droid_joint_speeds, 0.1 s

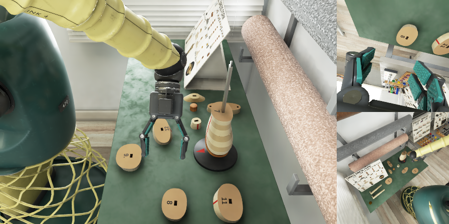R joints 146 16 42 124 112 86 -22, 570 -162 161, 10 -67 -74, 99 14 0, 80. Torso joints 405. Base. Camera 678 -607 698, -16 73 -66, 98 22 1

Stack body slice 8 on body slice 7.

[-0.24, 0.08, -0.29, -0.04, -0.35, -0.20, 0.04, 0.29, 0.001, 0.000, 0.000, 0.00]
